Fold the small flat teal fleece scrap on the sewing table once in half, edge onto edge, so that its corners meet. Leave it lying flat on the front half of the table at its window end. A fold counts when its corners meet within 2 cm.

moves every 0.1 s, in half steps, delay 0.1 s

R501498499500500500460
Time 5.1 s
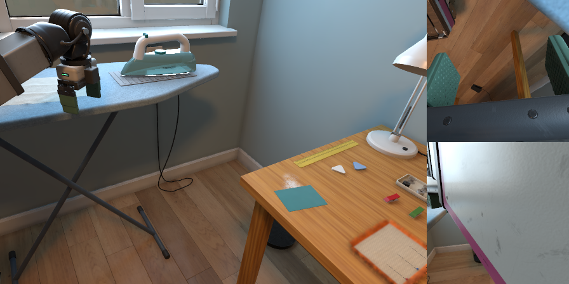C532 R420593430500600499521501598094e409552409

R518500496500506500460
R545502491500516500460
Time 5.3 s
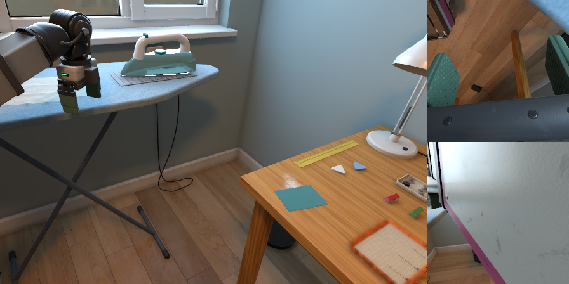C532 R421594429500600499522501598080e410552409

R576504485500522500460
R597508480500524500477
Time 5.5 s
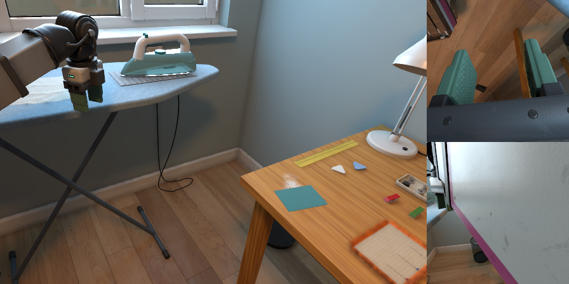C532 R428594428500600499529501596054e416552408

R610510479500524500500
R616510479501526499500
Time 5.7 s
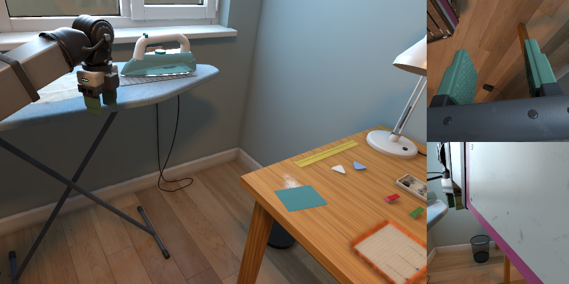C532 R439596426500600499537501593030e426553407

R617508480501526499500
R616510479501526499500
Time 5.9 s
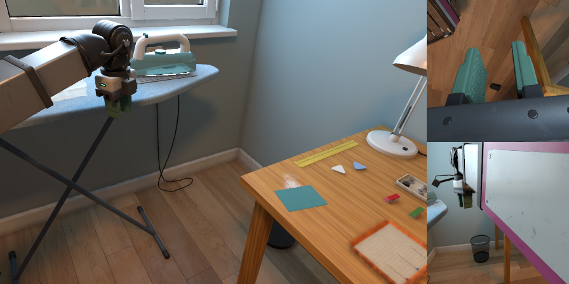C532 R448597425500600499543501590031e431554406

R616510479500524500500
R616510479500524500500
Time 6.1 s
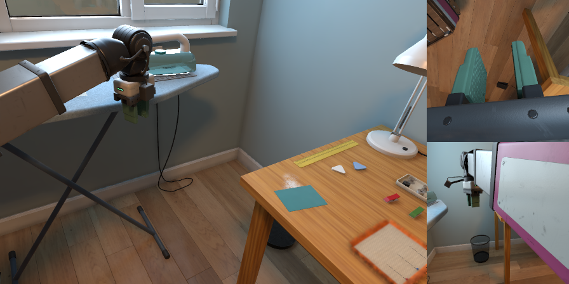C532 R462598422499600500553501585031e447555404

R616508479500524500500
R616510479500526497500
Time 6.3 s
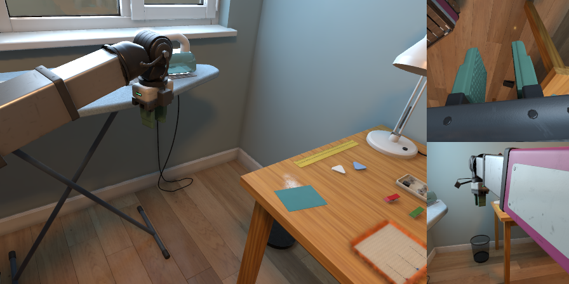C532 R471599421499600500558501581031e452556404

R616510479500526497500
R616510479500524500500
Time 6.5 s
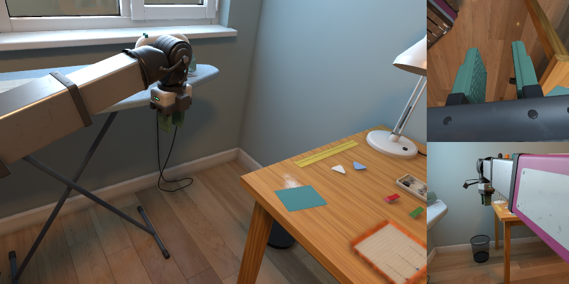C532 R483600419500600500565500576031e463557402

R616510479500524500500
R616510479500524500500
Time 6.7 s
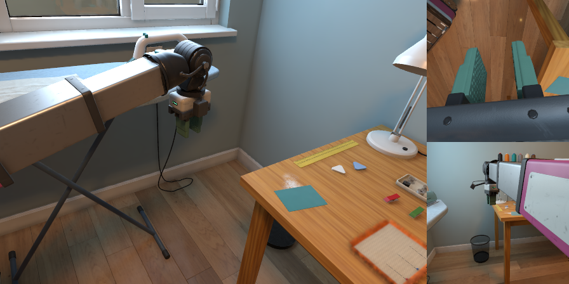C532 R494602417499600500572501570031e473558401

R616510479500526497500
R616512479500524500500
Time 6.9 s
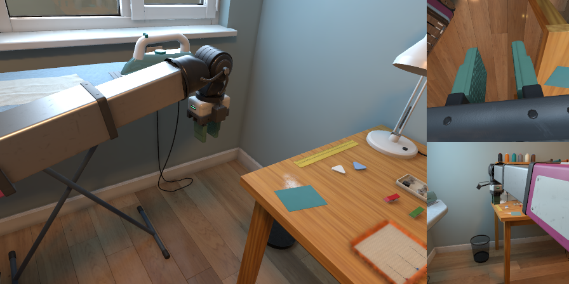C532 R506603415499600500577501563031e484559400

R613514479500524500500
R616516479500524500500
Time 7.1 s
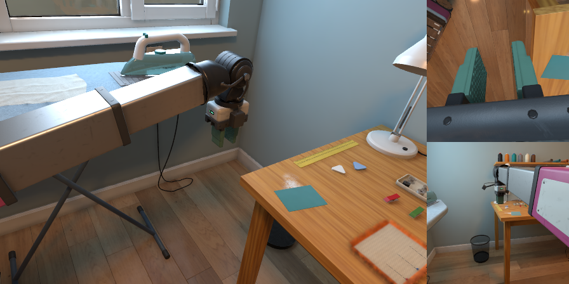C532 R520605412499600500584501555031e501560398

R613520479500526497500
R613526479500526497500
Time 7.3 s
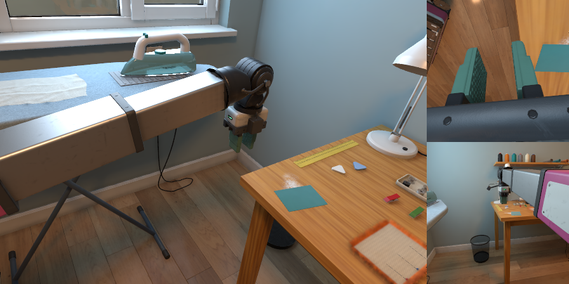C532 R532607411500600500588500547031e512562397

R610532479500524500500
R607538482500524500500
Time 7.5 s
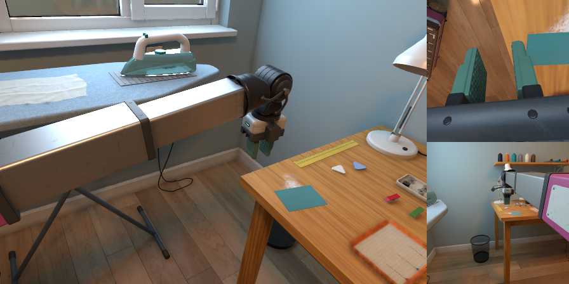C532 R540610409500600500591500541031e517564396

R596542482500518500500
R578540486501510499500
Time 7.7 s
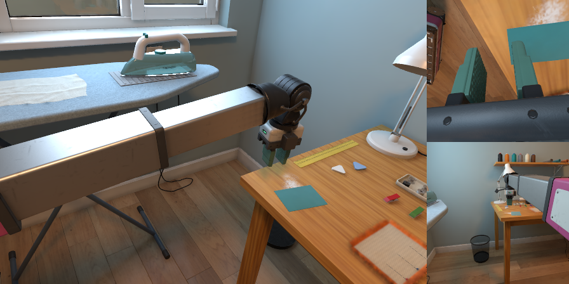C532 R551614407500600500594500533031e527567395

R559528488
R539518491
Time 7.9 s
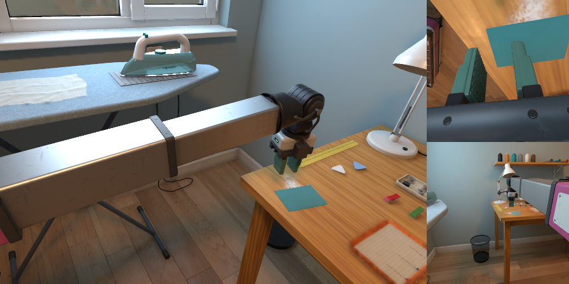C532 R558618406500600500595500531031e535571394

R523510494
hold
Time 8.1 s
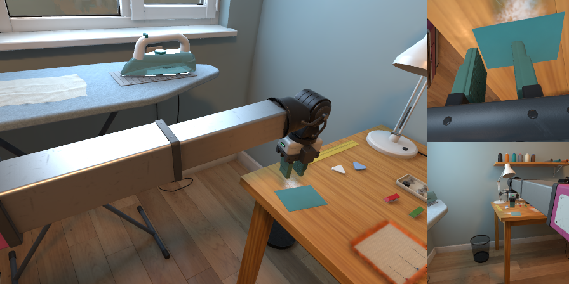C532 R562620405500600501595500531031e540573393

hold
hold
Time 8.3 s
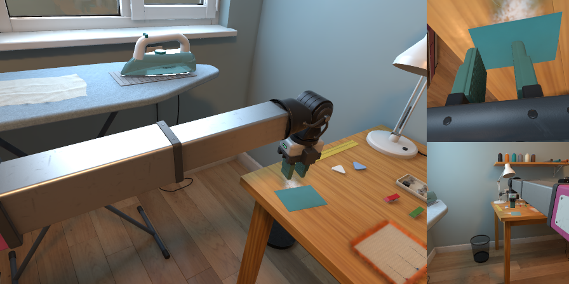C532 R562620405500600500595500531031e541574393

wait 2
R500496497
R500494497
hold
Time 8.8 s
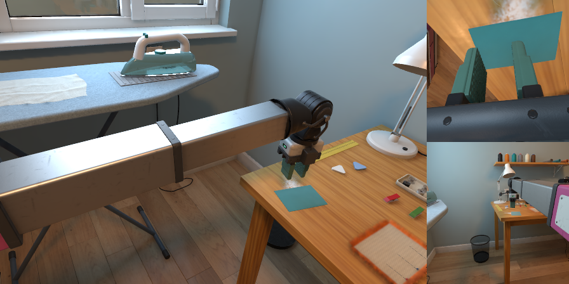C532 R562620405500600500595500531031e541573393

hold
hold
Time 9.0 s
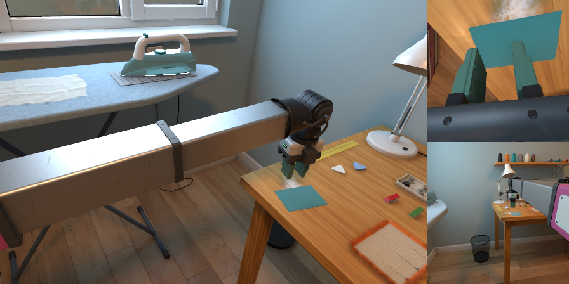C532 R562620405500600500595500531031e541573393

R497506486
R494516472
R491526461
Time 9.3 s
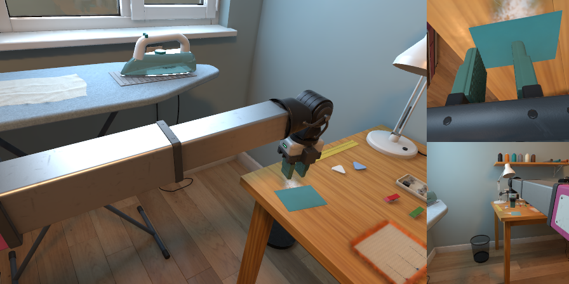C532 R562620404500600500595500531031e540574392

R490530459500498500500
R491534466
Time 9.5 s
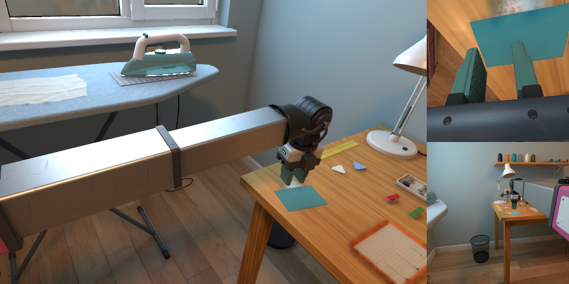C532 R561623401500600500595500531031e539576389

R494536477
R497534489
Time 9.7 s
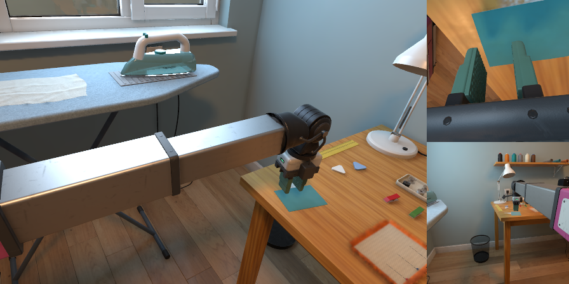C532 R560628397500600500595500532031e538581385

R499528496
R500520497
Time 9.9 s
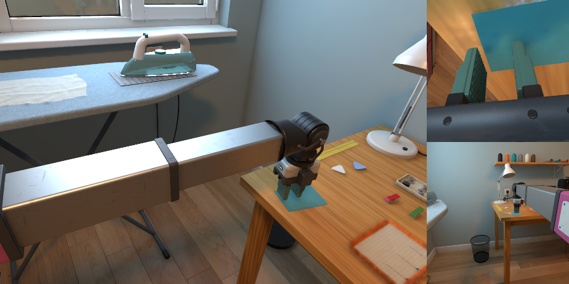C532 R560631396500600500595500532031e538583384

R500514497
hold
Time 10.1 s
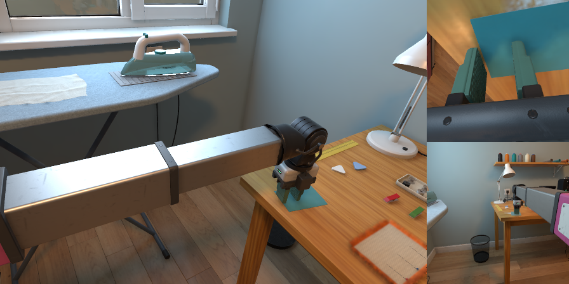C532 R560634396500600500595500532031e538586384

hold
R500498500
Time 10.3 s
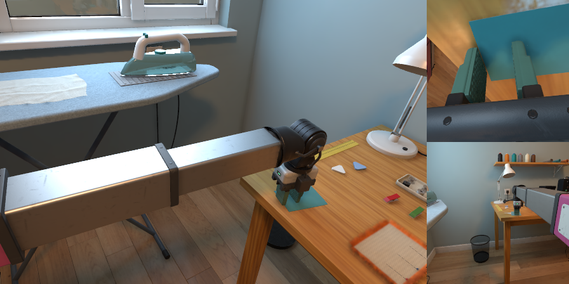C532 R560634396500600500595500532031e538586384

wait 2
R500500497
R500502497
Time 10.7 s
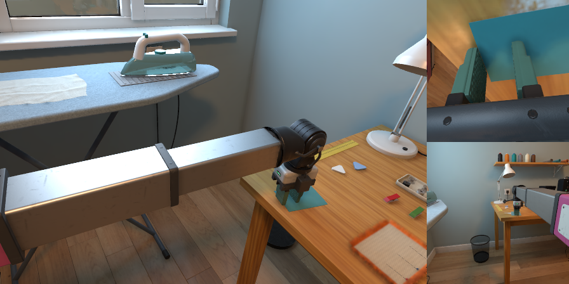C532 R560634396500600500595500532031e538586384

hold
hold
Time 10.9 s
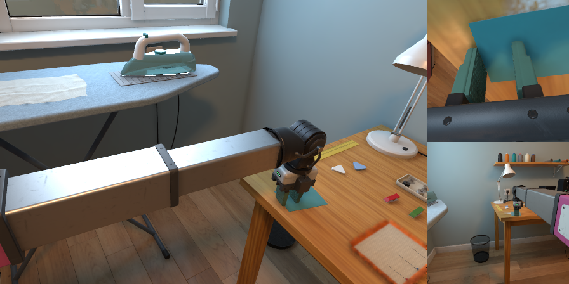C532 R560635396500600500595500532031e538587384

R500498500
hold
hold
R500500497
R500502497
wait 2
R499502499500500500496
hold
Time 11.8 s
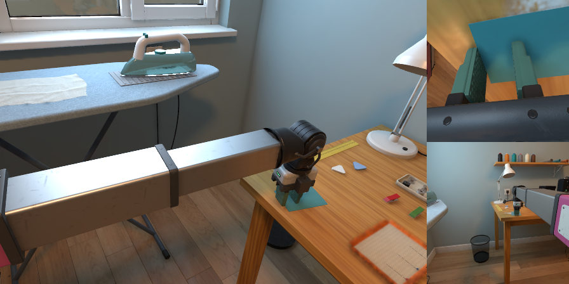C532 R560635396500600500595500532030e538587385

R500502497500500500496
R501502499500500500496
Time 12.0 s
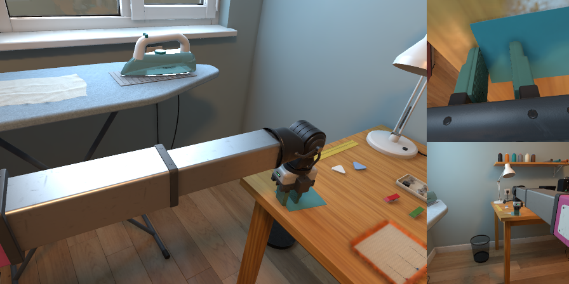C532 R560635396500600500595500532027e538587385

hold
R500502500500500500496
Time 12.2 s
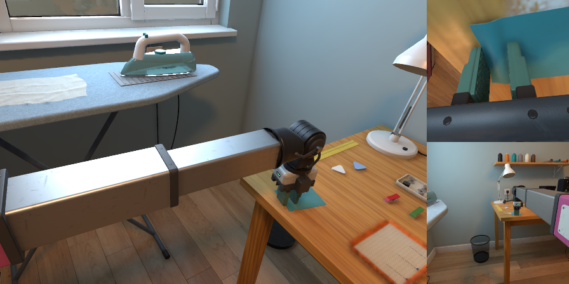C532 R560635396500600500595500532023e538587385

hold
R499502499500500500496
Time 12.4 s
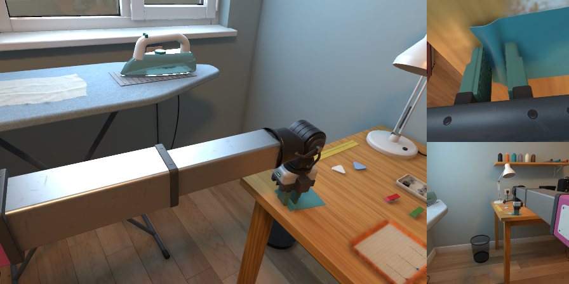C532 R560635396500600500595500532019e538587385

hold
R500502497501500501496
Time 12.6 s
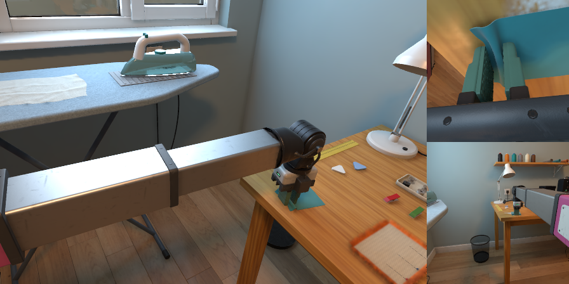C532 R560635396500600500595500532015e538587385

hold
R501502499500500500497
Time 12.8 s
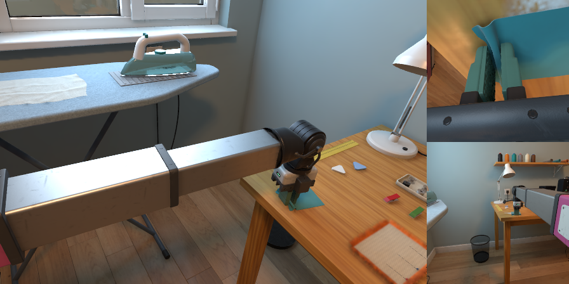C532 R560635396500600500595500532011e538587385

hold
hold
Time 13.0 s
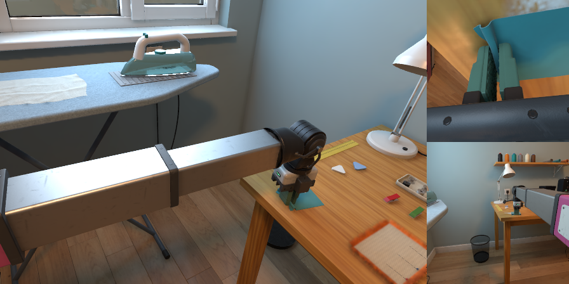C532 R560635396500600500595500532008e538587385

R499502499
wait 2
R503490500
R507478501
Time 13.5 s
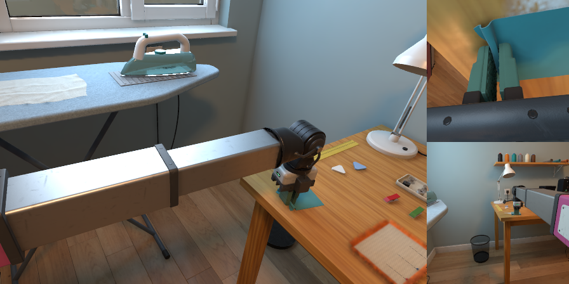C532 R560635396500600500595500532008e538587385

R514468503
R518464504
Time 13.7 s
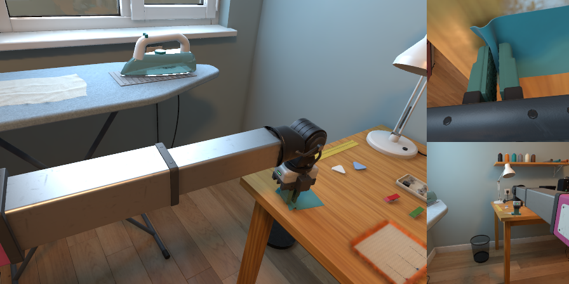C532 R561633396500600500595500532008e539584385

R527464507
R534468511
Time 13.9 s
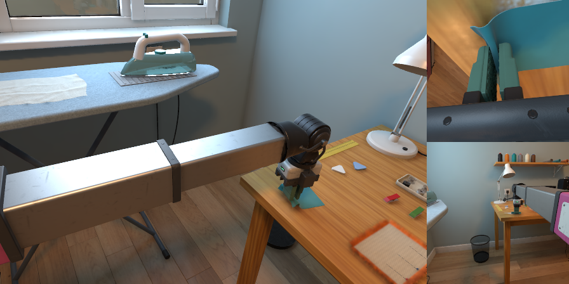C532 R563629397500600500595500532008e541581386

R541482512
R543494514
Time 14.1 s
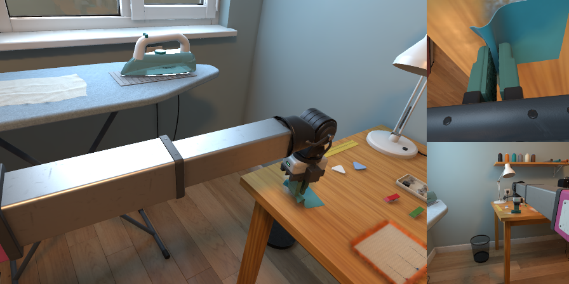C532 R567627398500600500595500532008e545579387

R541508512
R537514511
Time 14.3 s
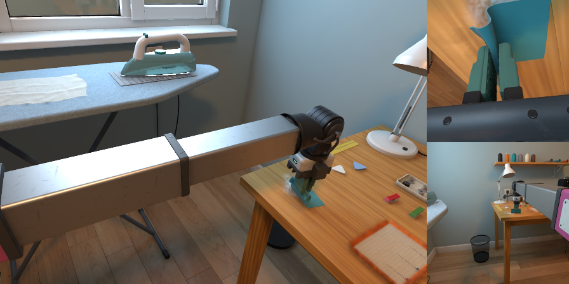C532 R570627399500600500595500532008e548579388

R531518508
R524514507
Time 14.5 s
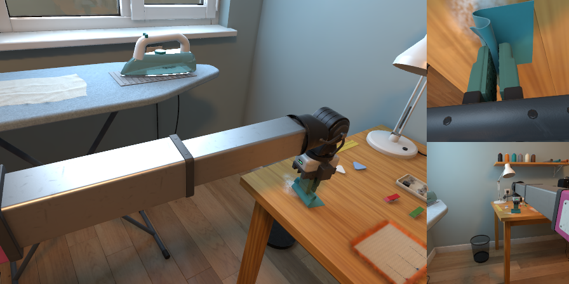C532 R575629401500600500595500532008e553582390

R514508503
hold
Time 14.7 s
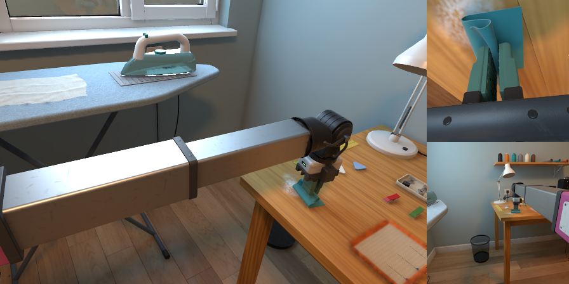C532 R577630402500600500595500532008e555583391

hold
hold
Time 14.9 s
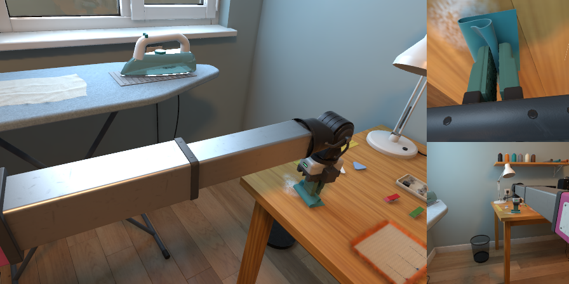C532 R577631402500600500595500532008e555583391

R499498499500500500540
R500498500500500500540
R501498499500500500540
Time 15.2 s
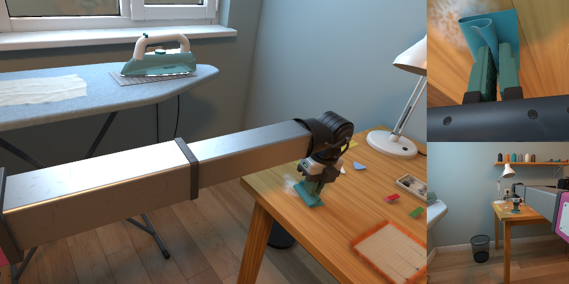C532 R577631402500600500595500532031e555583391

R501496499500500500534
R500496497
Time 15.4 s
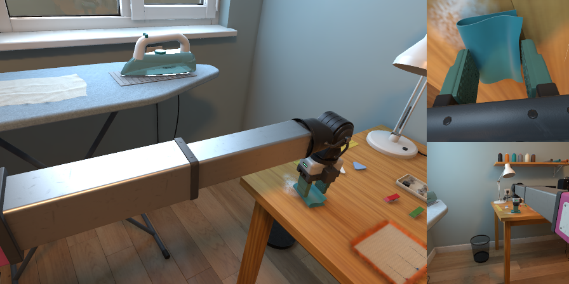C532 R577631402500600500595500532055e555583391

hold
R500496497
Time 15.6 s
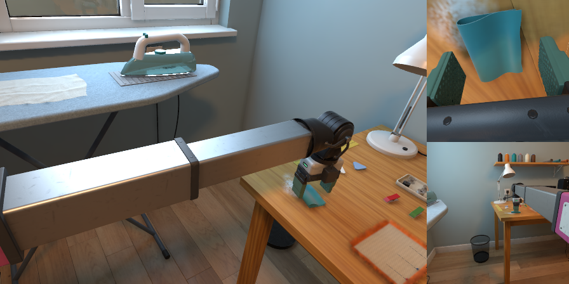C532 R577631402500600499595500532080e555583391

R499492499
R499478501
R497462506
